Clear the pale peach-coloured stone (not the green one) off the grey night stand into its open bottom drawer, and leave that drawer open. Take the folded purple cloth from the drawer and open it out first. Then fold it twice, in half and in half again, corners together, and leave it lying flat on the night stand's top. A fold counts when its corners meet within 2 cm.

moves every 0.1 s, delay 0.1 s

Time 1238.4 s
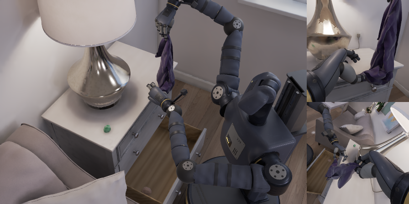C549 R518745567495600493440491421000t519550621i528557626m505541620r490542556l478542551e598730565 L509804532502561580580547463052t515487625i524419625m506419625r490460567l478461560e537788404

L500489489
L500486486
L500486486
L499486486
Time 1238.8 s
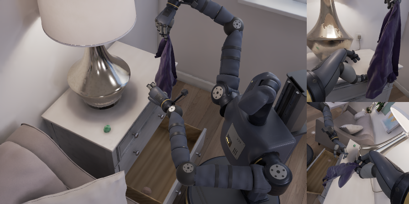C549 R518745567495600493440491421000t519550621i528557626m505541620r490542556l478542551e598730565 L509799527502561580580547463052t515487625i524419625m506419625r490460567l478461560e537785400

L500487487
L500489488
L500491491
hold
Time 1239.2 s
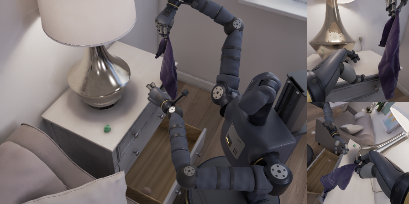C549 R518745567495600493440491421000t519550621i528557626m505541620r490542556l478542551e598730565 L509794521502561580580547463052t515487625i524419625m506419625r490460567l478461560e536781394

hold
L500500500
hold
hold
